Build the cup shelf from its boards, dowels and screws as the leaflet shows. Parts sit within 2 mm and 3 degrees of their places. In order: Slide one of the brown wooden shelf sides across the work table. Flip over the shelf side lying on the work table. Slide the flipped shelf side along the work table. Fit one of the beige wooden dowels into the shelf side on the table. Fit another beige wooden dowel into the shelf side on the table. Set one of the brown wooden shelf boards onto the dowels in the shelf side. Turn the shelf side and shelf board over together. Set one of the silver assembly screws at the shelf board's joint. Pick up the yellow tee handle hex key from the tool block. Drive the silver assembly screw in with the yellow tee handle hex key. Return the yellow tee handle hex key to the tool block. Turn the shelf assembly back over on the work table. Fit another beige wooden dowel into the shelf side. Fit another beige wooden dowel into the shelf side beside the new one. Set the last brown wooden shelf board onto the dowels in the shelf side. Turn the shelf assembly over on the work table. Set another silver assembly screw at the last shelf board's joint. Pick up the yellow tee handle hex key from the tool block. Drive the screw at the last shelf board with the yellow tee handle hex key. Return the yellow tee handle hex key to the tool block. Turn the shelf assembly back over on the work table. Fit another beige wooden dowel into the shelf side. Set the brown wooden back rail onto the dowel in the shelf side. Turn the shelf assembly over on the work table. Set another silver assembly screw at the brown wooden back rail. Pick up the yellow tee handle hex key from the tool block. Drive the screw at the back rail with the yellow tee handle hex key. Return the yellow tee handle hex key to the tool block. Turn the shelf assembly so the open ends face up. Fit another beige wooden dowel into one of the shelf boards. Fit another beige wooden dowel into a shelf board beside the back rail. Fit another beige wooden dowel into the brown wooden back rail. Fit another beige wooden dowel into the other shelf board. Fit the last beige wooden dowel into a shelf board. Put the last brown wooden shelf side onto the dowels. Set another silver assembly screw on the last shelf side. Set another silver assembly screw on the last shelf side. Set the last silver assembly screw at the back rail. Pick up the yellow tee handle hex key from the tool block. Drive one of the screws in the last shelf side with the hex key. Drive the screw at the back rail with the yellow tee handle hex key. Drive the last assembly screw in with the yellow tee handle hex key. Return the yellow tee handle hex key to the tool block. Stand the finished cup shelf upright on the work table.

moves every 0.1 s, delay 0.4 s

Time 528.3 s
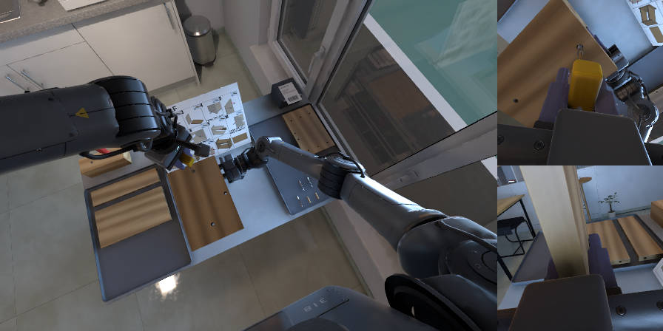C571 R463684300408498460460500592020e563627286 L461631299501600504549496587026e426516245

L500498498499496500500
L501498500
L500498501499499500500
L500497501
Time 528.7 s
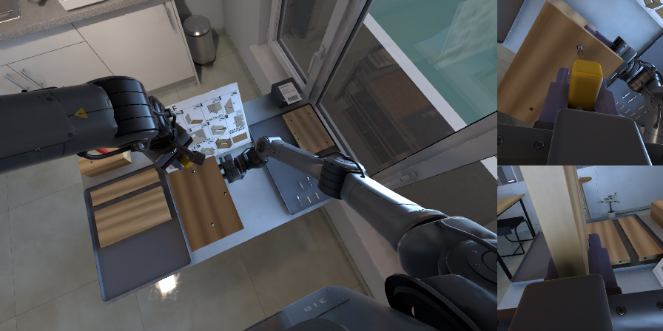C571 R463684300409498460460500591020e563627286 L461631298502600503563496577026e427515245

L500497500
L500498500
hold
hold
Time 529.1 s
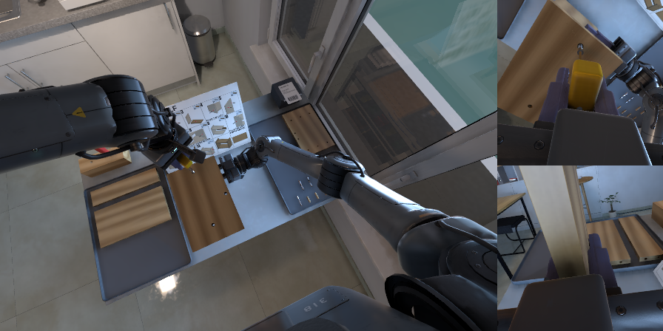C571 R463684299409499459459499591020e563627286 L461630298501600503560497580026e427514245

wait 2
L500500501499500500500
hold
L500500501499497500500
L500500501500481500500e487512502
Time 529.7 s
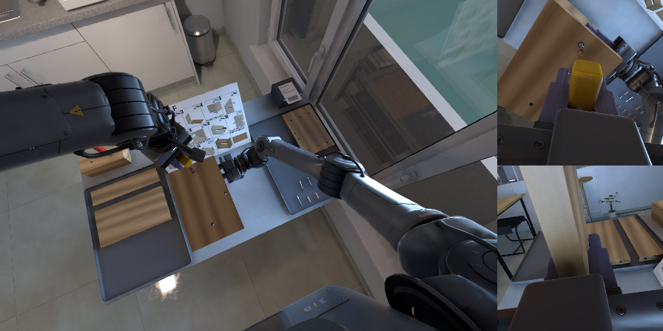C571 R463684300409498459459500591020e563627286 L461629298502600502560497580026e427514244

L499500501500464500500
L499500501500457500500
L500499501500457500500
L500500500500457500500
